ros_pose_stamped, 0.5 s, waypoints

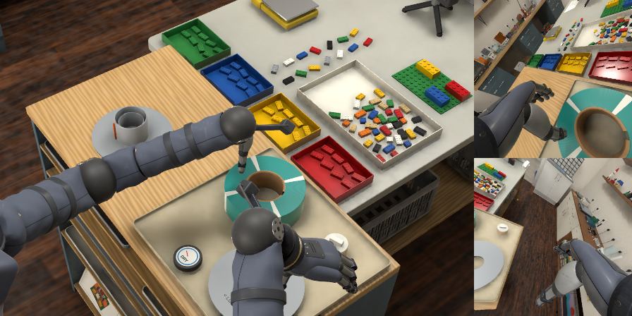R 596 5 1167, 0 0 -100, 100 0 0, 96, tips 15 -12 123, 21 106 124, 4 106 125, -13 107 122, -28 104 102. L 640 486 964, 0 -1 -100, -28 -96 1, 75, tips 15 -4 125, 21 -94 126, 4 -95 125, -12 -96 121, -27 -96 106. Camera 250 -602 2218, 22 63 -74, 95 -30 3
right_pose: {position: {x: 0.5963, y: 0.0045, z: 1.1667}, orientation: {x: 0.707, y: 0.707, z: 0.000, w: 0.000}}
right_gripper: {position: 0.0960}
right_thumb: {thumb_x: 0.0149, thumb_y: -0.0119, thumb_z: 0.1231}
right_index: {index_x: 0.0211, index_y: 0.1056, index_z: 0.1242}
right_middle: {middle_x: 0.0039, middle_y: 0.1062, middle_z: 0.1253}
right_ring: {ring_x: -0.0126, ring_y: 0.1067, ring_z: 0.1216}
right_little: {little_x: -0.0282, little_y: 0.1043, little_z: 0.1022}
left_pose: {position: {x: 0.6399, y: 0.4856, z: 0.9641}, orientation: {x: 0.990, y: -0.139, z: 0.001, w: 0.003}}
left_gripper: {position: 0.0753}
left_thumb: {thumb_x: 0.0151, thumb_y: -0.0040, thumb_z: 0.1248}
left_index: {index_x: 0.0209, index_y: -0.0941, index_z: 0.1257}
left_middle: {middle_x: 0.0041, middle_y: -0.0946, middle_z: 0.1251}
left_ring: {ring_x: -0.0123, ring_y: -0.0958, ring_z: 0.1214}
left_little: {little_x: -0.0274, little_y: -0.0959, little_z: 0.1062}

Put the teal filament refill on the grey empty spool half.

right_pose: {position: {x: 0.5958, y: 0.0044, z: 1.1670}, orientation: {x: 0.707, y: 0.707, z: 0.000, w: 0.000}}
left_pose: {position: {x: 0.6765, y: 0.4789, z: 0.9584}, orientation: {x: 1.000, y: -0.023, z: -0.002, w: 0.000}}
left_gripper: {position: 0.0800}
left_thumb: {thumb_x: 0.0152, thumb_y: 0.0005, thumb_z: 0.1248}
left_index: {index_x: 0.0209, index_y: -0.0944, index_z: 0.1255}
left_middle: {middle_x: 0.0041, middle_y: -0.0948, middle_z: 0.1251}
left_ring: {ring_x: -0.0123, ring_y: -0.0951, ring_z: 0.1214}
left_little: {little_x: -0.0273, little_y: -0.0959, little_z: 0.1072}
